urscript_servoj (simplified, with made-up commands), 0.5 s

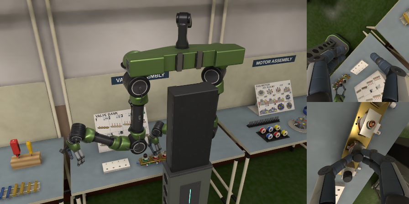R joints -49 -7 90 -13 -54 -155, 327 44 896, -14 -7 -99, -87 -47 16, 19, tips 0 -20 145, 12 16 146, -12 16 146. L joints 93 -4 127 33 -97 134, 123 582 1137, 0 0 -100, 82 57 0, 60, tips 0 39 145, 12 -38 146, -12 -38 147. Torso joints 843. Base. Camera -1059 483 2111, 84 -26 -48, -30 -95 0
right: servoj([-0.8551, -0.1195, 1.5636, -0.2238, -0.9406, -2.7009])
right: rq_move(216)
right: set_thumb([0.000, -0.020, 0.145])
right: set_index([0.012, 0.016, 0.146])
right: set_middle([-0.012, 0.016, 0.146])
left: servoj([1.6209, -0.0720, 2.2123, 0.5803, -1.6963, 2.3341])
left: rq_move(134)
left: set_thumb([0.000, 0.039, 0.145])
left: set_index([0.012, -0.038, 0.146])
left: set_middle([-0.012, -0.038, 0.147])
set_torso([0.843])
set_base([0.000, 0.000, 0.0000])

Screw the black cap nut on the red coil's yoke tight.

right: servoj([-0.9122, -0.0407, 1.4846, -0.5432, -1.4548, -1.5193])
right: rq_move(246)
right: set_thumb([0.000, -0.008, 0.140])
right: set_index([0.012, 0.008, 0.144])
right: set_middle([-0.012, 0.007, 0.144])
left: rq_move(133)
left: set_index([0.012, -0.037, 0.146])
set_base([0.000, 0.000, -0.0004])
